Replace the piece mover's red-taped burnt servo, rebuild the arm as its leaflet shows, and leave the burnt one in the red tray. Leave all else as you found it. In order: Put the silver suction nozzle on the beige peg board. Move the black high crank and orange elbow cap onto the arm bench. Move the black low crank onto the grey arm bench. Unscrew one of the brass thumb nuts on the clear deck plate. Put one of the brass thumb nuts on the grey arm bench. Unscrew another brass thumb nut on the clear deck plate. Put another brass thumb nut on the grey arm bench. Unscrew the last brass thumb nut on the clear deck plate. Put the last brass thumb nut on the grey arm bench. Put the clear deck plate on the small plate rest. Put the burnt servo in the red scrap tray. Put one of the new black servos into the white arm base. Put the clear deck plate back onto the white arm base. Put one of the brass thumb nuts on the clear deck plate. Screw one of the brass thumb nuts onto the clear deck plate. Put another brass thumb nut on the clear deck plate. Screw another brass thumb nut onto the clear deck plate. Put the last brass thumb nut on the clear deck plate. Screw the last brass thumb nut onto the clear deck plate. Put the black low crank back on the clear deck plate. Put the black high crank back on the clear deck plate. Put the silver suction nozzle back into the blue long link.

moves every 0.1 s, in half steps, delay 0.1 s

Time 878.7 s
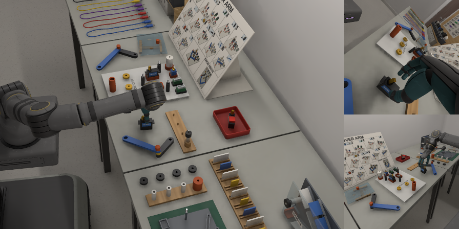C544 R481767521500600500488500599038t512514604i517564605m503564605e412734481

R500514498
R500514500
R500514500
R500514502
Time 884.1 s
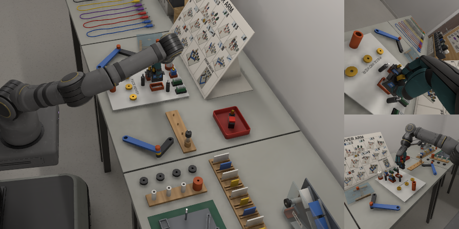C544 R489756565500600500470500595014t512524604i517551605m503551605e431731513

R502528520502498500500
R500528514
R500530508e506516490
R500532504
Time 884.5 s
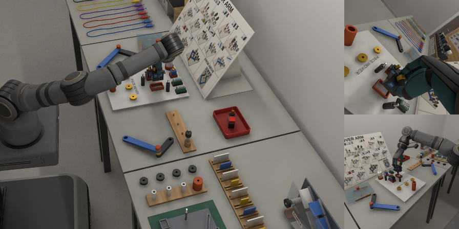C544 R489760568500600500469500595014t512524604i517551605m503551605e432732513

R500532502
R500524500
hold
hold
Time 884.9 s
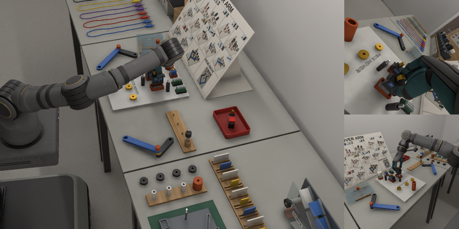C544 R489765569500600501468499595014t512524604i517551605m503551605e432735511

Rt502523491i500487495m501490495
hold
hold
R500500500500498500500
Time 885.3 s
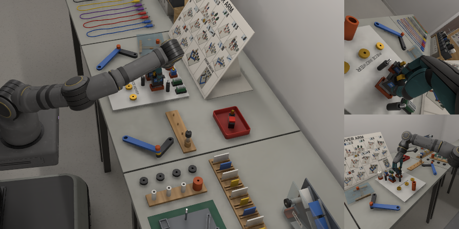C544 R489765568500600501468499595014t512524604i517551605m504551605e432735511

R500504500500494500500
R498508500500492500500
R498510500498490500500
R498510500
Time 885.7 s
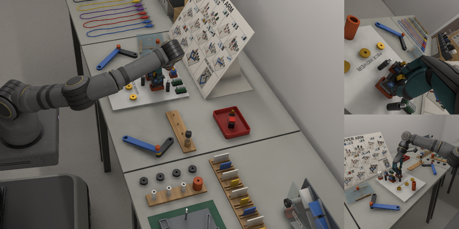C544 R489766568500600501466499594014t512524604i518551605m504551605e432735511

R498508500
R498508500500498500500
R498508500
R498508500
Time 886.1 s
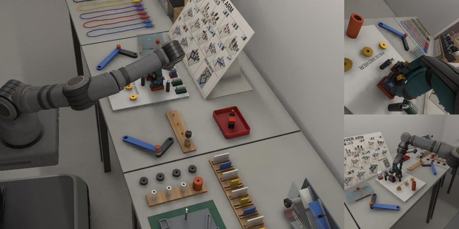C544 R489768569500600500463500593014t512524604i518551605m504551605e433736511

R500510500
R500512498
R500498500
hold
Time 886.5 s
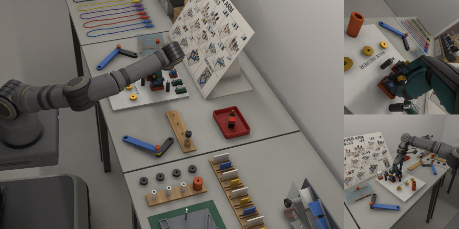C544 R489768569500600500463500593014t512524604i518551605m504550605e433736511

hold
hold
R500498498
hold
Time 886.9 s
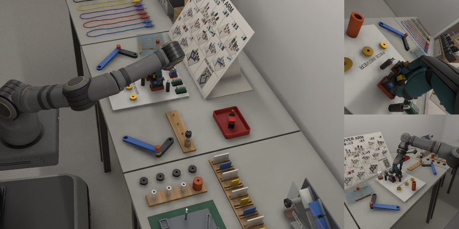C544 R489768569500600500463500593014t512524604i518551605m504550605e433736511

R500500498
R500502498
R500504498
R500506498
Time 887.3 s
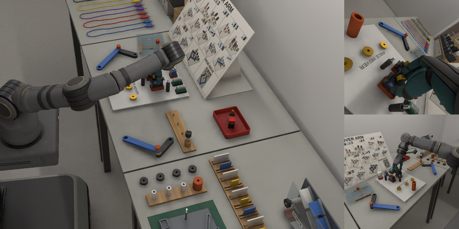C544 R489768569500600500463500593014t513524604i518551605m504550605e433736511

R500508498
R500508500
R500508500
R500508500
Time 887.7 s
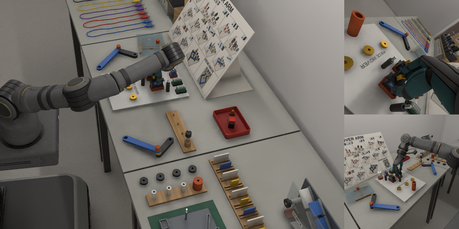C544 R489769569500600500463500593014t513524604i518551605m504550605e433736511

R500508498
R500508498
R500508498
R500508498
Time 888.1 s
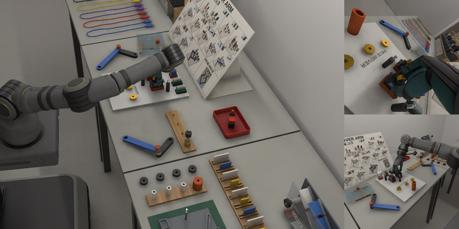C544 R489771569500600500463500593014t513524604i518551605m504550605e433737511

R500508498
R500508498
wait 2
R500506498
R502502498
R500502498
R500502496
R498500498
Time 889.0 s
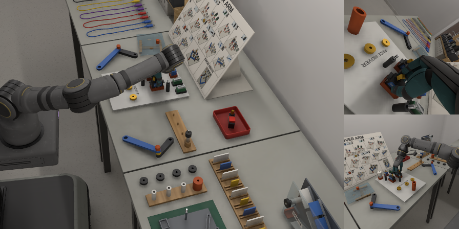C544 R489771569500600500463500593014t513524604i518551605m504550605e433737510

R500500500
hold
R502498500
hold
R502502500
R500504500
R500506500
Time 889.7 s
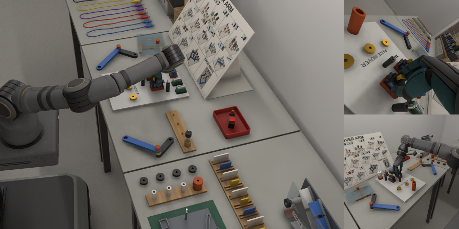C544 R489771569500600500463500593014t513524604i518551605m504550605e433737511

R500506500
R502506500
hold
R502502500
R502502498
R502502496
R500500496
hold
R500500496
R498498494
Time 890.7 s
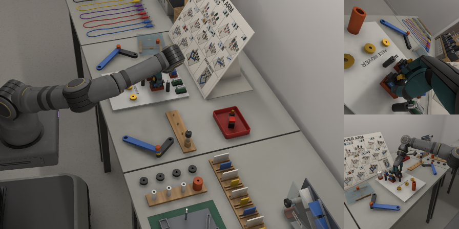C544 R489771569500600500463500593014t513524604i518551605m504550605e433737510

R496500494
R498502496t503523492i499488496m500489495
R500504496
R502506498
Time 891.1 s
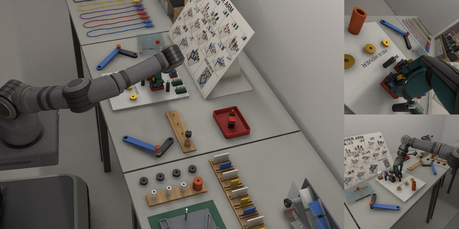C544 R489771569500600500463500593014t513524604i517551605m503551605e433737510

R502506498
R502508498
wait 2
R498506498
R498504498
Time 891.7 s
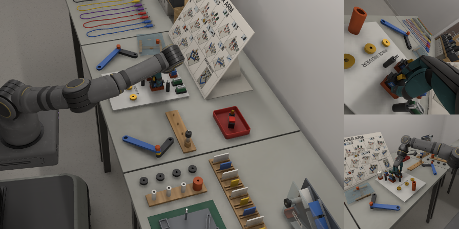C544 R489771569500600500463500593014t513524604i517551605m503551605e433737510

hold
R498500500
R498502502
R498500502
R500498504
R500500502
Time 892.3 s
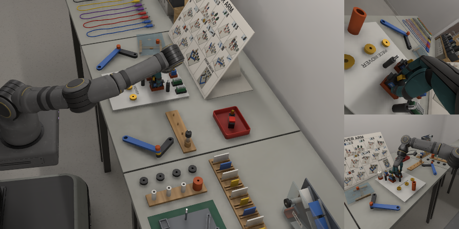C544 R489771569500600500463500593014t513524604i517551605m503550605e433736510

R500498504
R502498502
R504500502
R502502502t502523491
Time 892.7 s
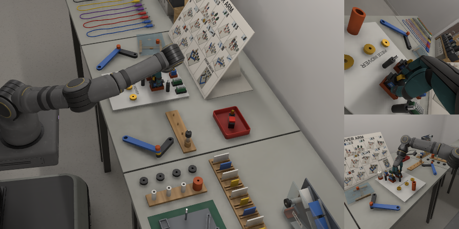C544 R489771569500600500463500593014t513524604i517551605m503550605e433736511

R502504502
R500506502
hold
R502506502
hold
R502504502
R504502502
R502502500
R502504500
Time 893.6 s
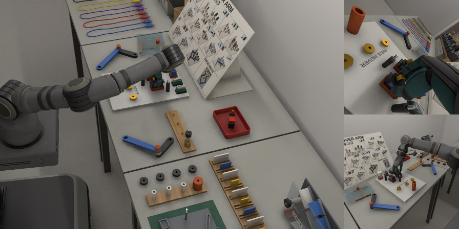C544 R489771569500600500463500593014t513523604i517550605m503550604e433737511

R502506498t500523492
hold
R502508500
R504506500
R506504496
R508504496
R508502496
R502500496
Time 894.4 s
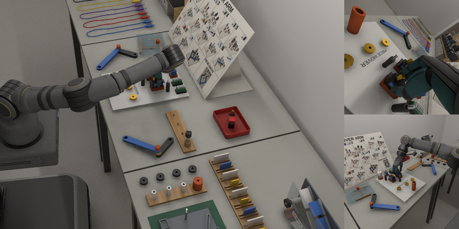C544 R489771569500600500463500593014t513523604i517551605m503550605e433737511

R500502498
R500506498
hold
R502508498
